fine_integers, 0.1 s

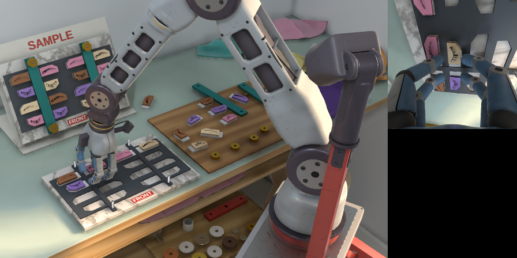R 814 93 45, 17 3 -99, -89 44 -14, 29, tips 18 -22 147, 18 22 147, -18 22 147, -18 -21 147. Base. Camera 94 1056 1051, 34 -73 -59, -89 -46 5
81413,9252,4518,-15856,25243,-999,2866,1828,-2219,14653,1842,2247,14662,-1842,2189,14661,-1842,-2129,14669,0,0,0

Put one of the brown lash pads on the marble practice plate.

81403,9242,4735,-15854,25243,-986,2878,1828,-2244,14660,1842,2177,14656,-1842,2137,14671,-1842,-2134,14677,8,14,1
